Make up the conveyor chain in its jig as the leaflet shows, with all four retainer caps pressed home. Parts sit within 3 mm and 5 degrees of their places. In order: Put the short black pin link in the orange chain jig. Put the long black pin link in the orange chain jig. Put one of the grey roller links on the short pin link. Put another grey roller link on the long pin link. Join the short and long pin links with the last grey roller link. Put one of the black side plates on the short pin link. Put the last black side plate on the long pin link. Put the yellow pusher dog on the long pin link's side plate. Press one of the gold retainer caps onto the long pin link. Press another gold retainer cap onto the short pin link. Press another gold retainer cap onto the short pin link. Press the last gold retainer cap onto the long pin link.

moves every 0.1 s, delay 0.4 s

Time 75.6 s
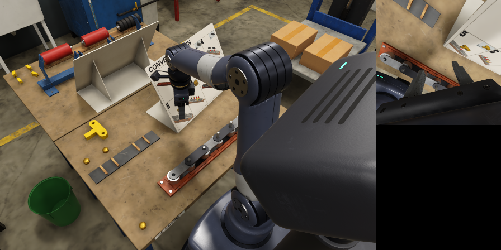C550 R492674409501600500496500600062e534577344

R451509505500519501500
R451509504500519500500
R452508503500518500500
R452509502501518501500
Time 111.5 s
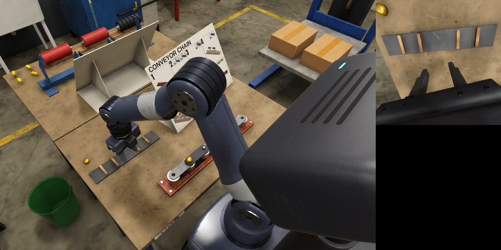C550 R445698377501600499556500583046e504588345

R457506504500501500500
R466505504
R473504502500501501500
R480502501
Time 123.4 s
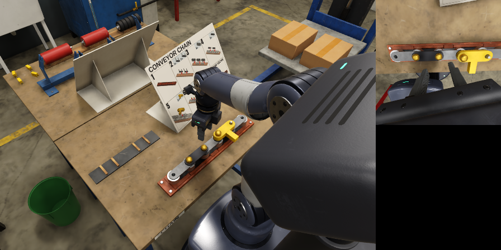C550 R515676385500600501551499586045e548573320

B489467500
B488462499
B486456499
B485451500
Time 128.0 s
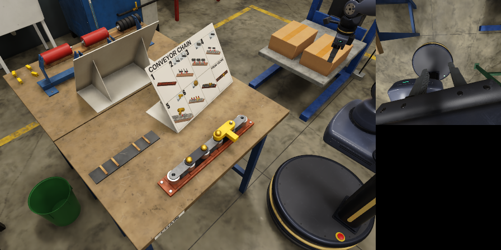C550 R661676493500600501551499586045e693573432

B541456501
B538460501
B533465500
B529470500
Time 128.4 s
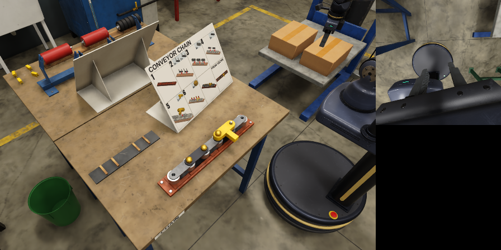C550 R661676526500600501551499586045e694573461

B523476500
B515484500
B508491500
B504497500
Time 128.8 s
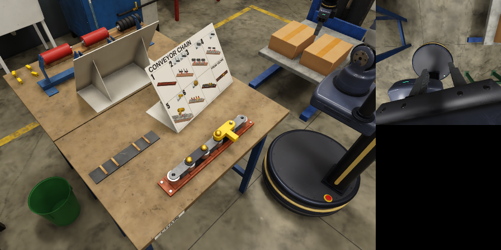C550 R662676548500600501551500586045e695573485

B508500500
B517502500
B527503500
B537504500
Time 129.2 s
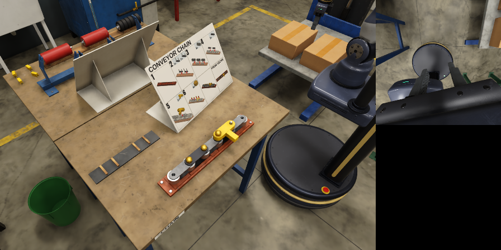C550 R663676561500600500551500586045e695573496

B546505500
B552506499
B558506499
B563507499
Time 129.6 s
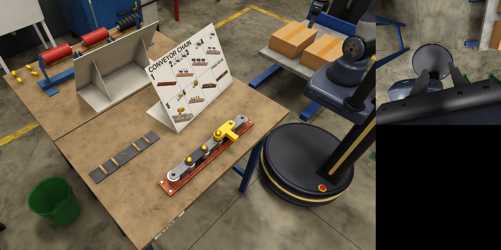C550 R659676564500600501551499586045e690573500

B567507500
B568507500
B567507499
B566508499
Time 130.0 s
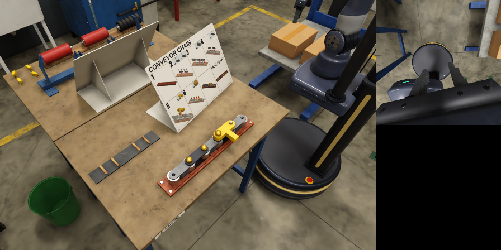C550 R641676579500600501551499586045e673573514

B562507500
B559506500
B552505499
B546505499
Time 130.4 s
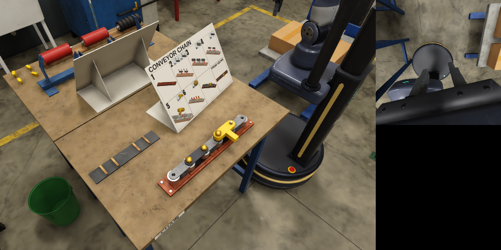C550 R621676595500600501551499586045e650573533

B536504500
B527503500
B518502500
B508501500
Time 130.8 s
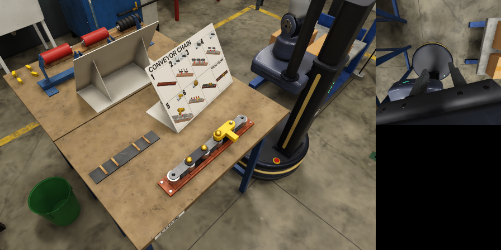C550 R600676612500600501551499586045e630573549

hold
hold
hold
hold
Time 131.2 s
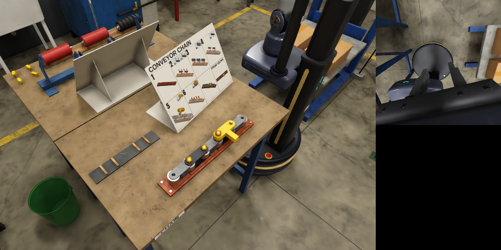C550 R588676622500600501551499586045e621573557

R494501494500502500500
R486503486500503500500
R478506478499505499500
R472507472499507499500
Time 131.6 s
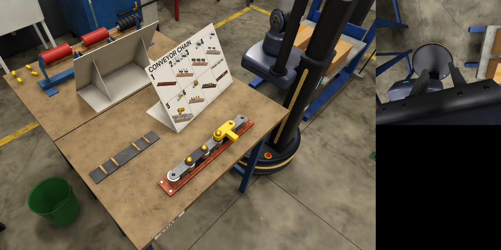C550 R588676622500600501551499586045e620573557

R467509467499508499500
R464509464499509500500
R461509463499509500500
R460509462498509499500
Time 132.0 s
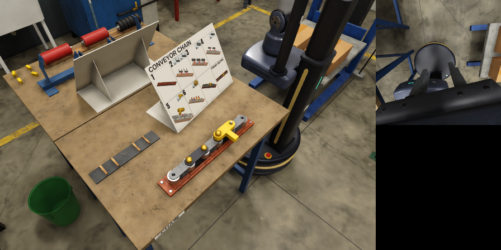C550 R583677617501600500555499583045e621573557

R460509462498510499500
R459509460498510500500
R460508461498509500500
R458509461498509500500
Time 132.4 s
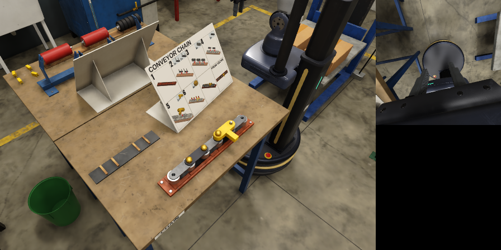C550 R567681601503600500566499575045e619573559

R459509462498510500500
R460509462498510500500
R462509461498509500500
R463509461498509500500
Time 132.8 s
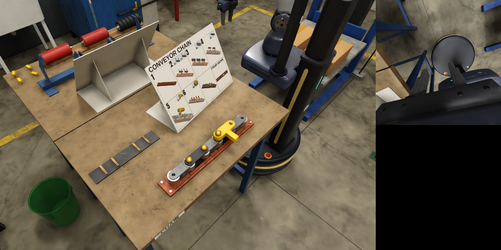C550 R551685584504600497576498566045e610574562

R462510460498510501500
R462511460498510501500
R463512461498509500500
R465512461498509500500
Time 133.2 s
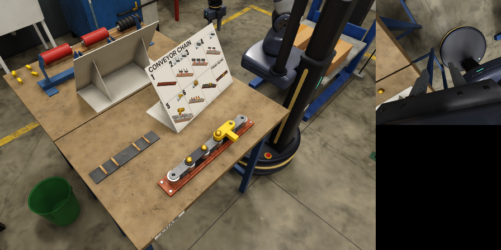C550 R536689569505600495583498556045e595577561

R467512460497510500500
R467511459497510501500
R467512459498509501500
R468512458498509500500
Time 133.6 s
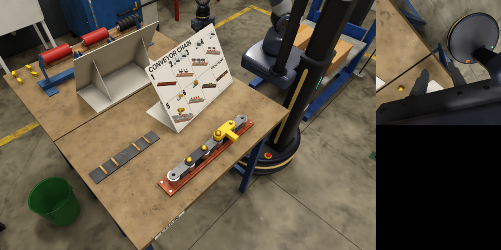C550 R518694549505600493591499542045e581582556

R471512462498509500500
R475510468498508501500
R481508475499506501500
R486506481499504500500
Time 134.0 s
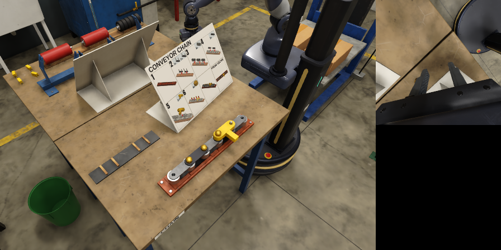C550 R504699531504599489596500529045e568590549

R491503489499502500500
R495501493499502501500
R498500497
hold
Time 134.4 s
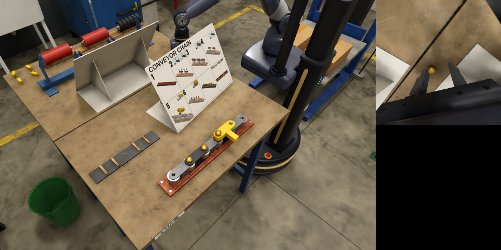C550 R493704517503599487598500518045e559598542

hold
hold
hold
hold
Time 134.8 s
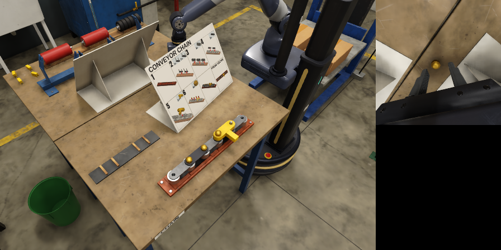C550 R490705513502599486599500515045e557601540

hold
R502499501
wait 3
R498504498
R496508495
R496511495
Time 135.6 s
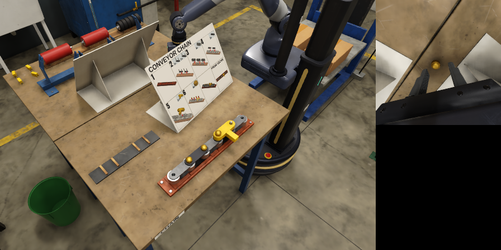C550 R490705513502599486599500515045e557600541

R498511498
R500510499500500500500
R500509500
R500508500
R501505501
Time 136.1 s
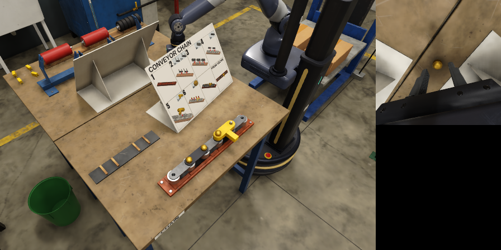C550 R489708512502599486599500515045e555603539

hold
hold
hold
R500499500500500500460
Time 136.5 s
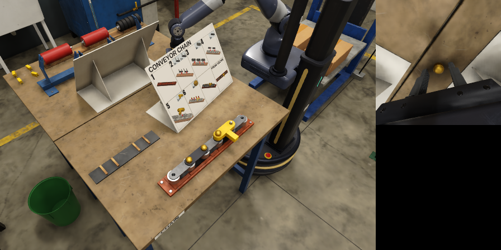C550 R488713511502599486599500515045e553605539

R500499500500500500460
R501499500500500500460
R501499501500500500466
hold
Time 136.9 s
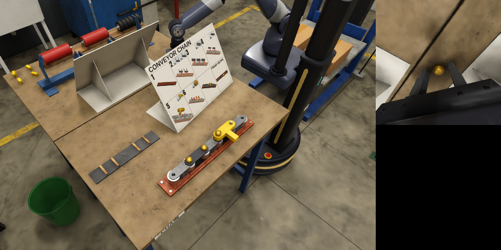C550 R488713511502599486599500515045e553605539

hold
R501495500
R502486500
R502473500500499500500
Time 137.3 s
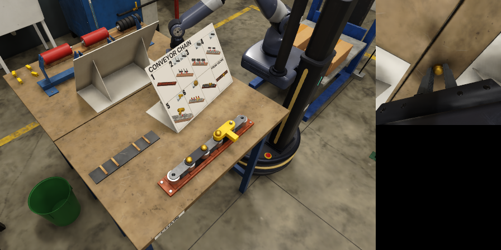C550 R488713511502599486599500515023e553605539

R503462499
R504453497
R505449495500499500500
R505445494
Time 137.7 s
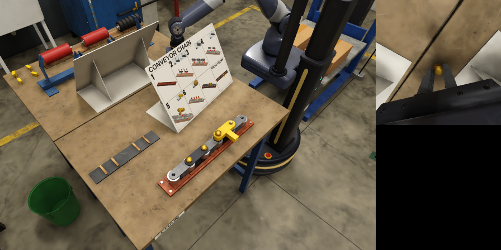C550 R488711511502599486599500515022e554604539

R504443493500499500500
R504443493
R506444493
R507445493500499500500
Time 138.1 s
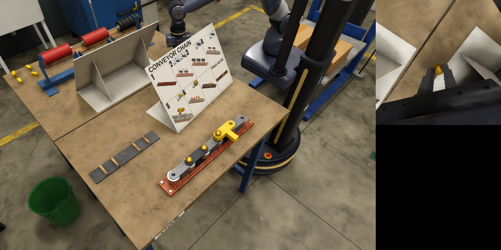C550 R490689510502599486599500516022e561597540

R508445492
R509449488500499499500
R511452482
R515464472500499500500
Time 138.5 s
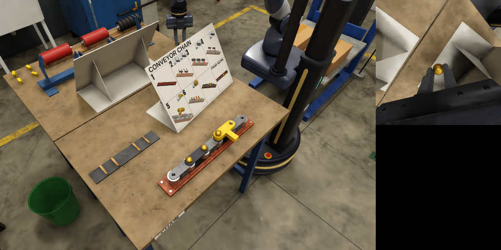C550 R492665506502599486599500517022e569591541

R521480461
R525498455500499500500
R526508452
R524515454499499500500
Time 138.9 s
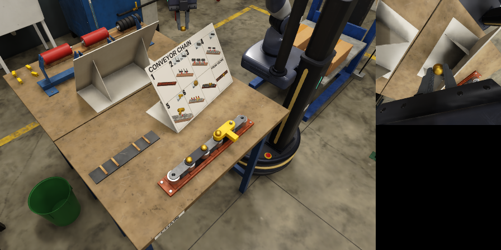C550 R496643500503599487598500518022e573589540

R523519455
R523520455499499500500
R524519455
R525520456500499500500
